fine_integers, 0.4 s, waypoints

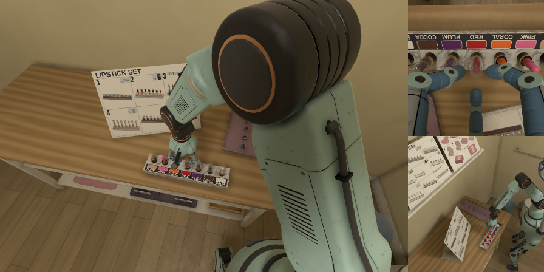R 373 258 112, 0 0 -100, 70 71 0, 33, tips 0 -25 146, 21 12 146, -21 12 146. Base. Head -3 56. Camera 41 206 746, 56 -3 -83, -5 -100 0
37285,25791,11217,-11951,-29042,63,3331,0,-2483,14645,2146,1202,14622,-2125,1227,14608,0,0,0,-491,9775

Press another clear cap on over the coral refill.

38066,24974,11818,-11947,-29038,72,3349,0,-2498,14640,2207,1224,14624,-2191,1291,14610,1,-8,0,-586,9831
